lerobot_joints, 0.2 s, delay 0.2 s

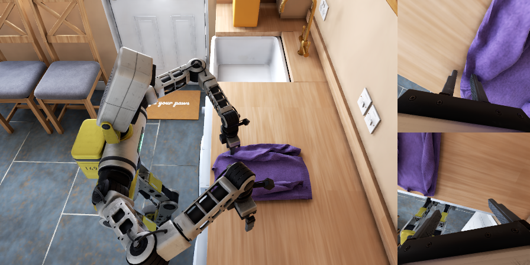R joints 125 48 -103 90 -68 101 -166, 457 -256 1153, 5 3 -100, 46 -89 0, 110. L joints 95 37 -103 101 89 -79 85, 452 149 923, 5 2 -100, 37 -93 0, 31. Torso joints 415. Base. Camera 387 -644 1998, -6 64 -77, 100 4 -4
{"right_j1.pos": 124.9, "right_j2.pos": 48.4, "right_j3.pos": -102.9, "right_j4.pos": 89.7, "right_j5.pos": -67.8, "right_j6.pos": 100.7, "right_j7.pos": -166.0, "right_grip.pos": 100, "left_j1.pos": 95.0, "left_j2.pos": 37.5, "left_j3.pos": -103.3, "left_j4.pos": 101.4, "left_j5.pos": 88.9, "left_j6.pos": -79.2, "left_j7.pos": 85.4, "left_grip.pos": 28, "t1.pos": 414.6, "forward.pos": 0.0, "left.pos": 0.0, "turn_left.pos": 0.0}

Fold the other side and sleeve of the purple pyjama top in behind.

{"right_j1.pos": 124.8, "right_j2.pos": 48.5, "right_j3.pos": -102.9, "right_j4.pos": 89.8, "right_j5.pos": -67.9, "right_j6.pos": 100.6, "right_j7.pos": -166.0, "right_grip.pos": 100, "left_j1.pos": 94.8, "left_j2.pos": 37.1, "left_j3.pos": -103.2, "left_j4.pos": 101.0, "left_j5.pos": 88.9, "left_j6.pos": -79.2, "left_j7.pos": 85.5, "left_grip.pos": 12, "t1.pos": 415.1, "forward.pos": 0.0, "left.pos": 0.0, "turn_left.pos": 0.0}
